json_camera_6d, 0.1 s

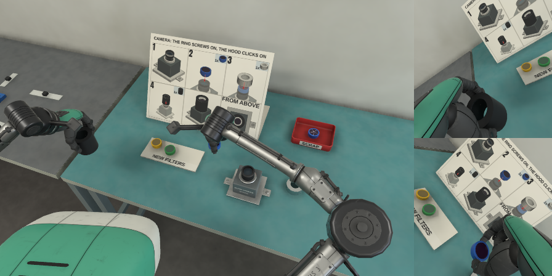R 21 15 896, 6 64 77, 1 -77 64, 18, tips 15 24 124, 16 69 125, 6 44 63, -11 43 56, -22 42 50. L -351 5 892, 6 64 76, -18 76 -62, 49, tips 15 -13 124, 24 -78 126, 6 -77 125, -10 -43 56, -22 -42 51. Camera 1636, -6 -64 -77
{"right": {"position": [0.021, 0.015, 0.896], "rotation": [-0.998, 0.035, 0.051, 0.005, -0.769, 0.639], "gripper": 0.018, "thumb": [0.015, 0.024, 0.124], "index": [0.016, 0.069, 0.125], "middle": [0.006, 0.044, 0.063], "ring": [-0.011, 0.043, 0.056], "little": [-0.022, 0.042, 0.050]}, "left": {"position": [-0.351, 0.005, 0.892], "rotation": [0.982, 0.098, -0.164, -0.180, 0.760, -0.624], "gripper": 0.049, "thumb": [0.015, -0.013, 0.124], "index": [0.024, -0.078, 0.126], "middle": [0.006, -0.077, 0.125], "ring": [-0.010, -0.043, 0.056], "little": [-0.022, -0.042, 0.051]}}

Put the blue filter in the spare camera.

{"right": {"position": [0.052, 0.028, 0.881], "rotation": [-0.998, 0.036, 0.052, 0.006, -0.766, 0.643], "gripper": 0.003, "thumb": [0.016, 0.039, 0.121], "index": [0.017, 0.055, 0.122], "middle": [0.006, 0.045, 0.063], "ring": [-0.011, 0.044, 0.055], "little": [-0.021, 0.041, 0.051]}, "left": {"position": [-0.351, 0.005, 0.892], "rotation": [0.982, 0.098, -0.164, -0.180, 0.761, -0.624], "gripper": 0.034, "thumb": [0.019, -0.055, 0.111], "index": [0.021, -0.056, 0.121], "middle": [0.006, -0.057, 0.119], "ring": [-0.010, -0.043, 0.056], "little": [-0.022, -0.042, 0.051]}}
